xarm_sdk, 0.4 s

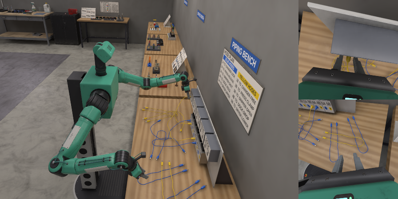R 383 -554 216, 55 27 -79, 43 -90 0, 33. L 758 347 231, 31 0 -95, -1 -100 0, 33. Base. Camera 387 -1402 1184, 1 87 -50, 100 1 3
right.set_servo_cartesian([383.1, -553.8, 216.4, -179.9, -37.8, 25.5])
right.set_gripper_position(254)
left.set_servo_cartesian([758.2, 347.4, 230.5, -179.8, -18.2, -0.7])
left.set_gripper_position(254)
base.move(0.0, 0.0, 0.0)

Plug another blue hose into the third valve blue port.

right.set_servo_cartesian([383.3, -553.8, 216.3, -179.8, -37.8, 25.5])
left.set_servo_cartesian([744.9, 347.7, 239.7, -179.7, -19.1, -0.7])
base.move(0.2, 0.0, 0.0)
